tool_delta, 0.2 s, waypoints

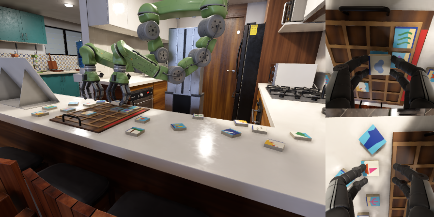R -401 211 1001, 1 100 0, 90 -1 -43, 60, tips 18 -38 147, 18 38 147, -18 38 146, -18 -38 146. L -225 204 886, -9 100 -2, 90 7 -43, 47, tips 19 31 147, 18 -32 146, -18 -32 146, -18 31 146. Base. Camera 1225, 1 26 97, 100 -2 0

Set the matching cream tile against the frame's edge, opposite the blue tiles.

R500501499500500500501t500500500i500499500m500500501r500500501 L500501499500500500485t500491498i500513497m500513497r500487497 B500495500
